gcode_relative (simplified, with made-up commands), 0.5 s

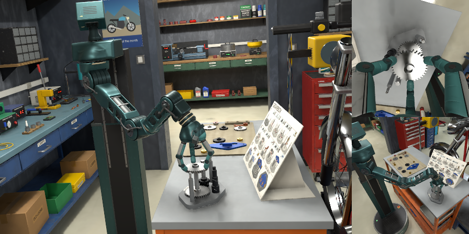R 445 461 135, 0 0 -100, -31 -95 0, 70, tips 0 -43 152, 36 21 152, -39 23 152. Base. Camera 1725 609 633, -96 -15 -24, -13 99 -9

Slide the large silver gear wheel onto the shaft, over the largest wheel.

G91 G1 X1.0 Y1.1 Z-23.7 A0.0 B0.0 C0.0 S54.8
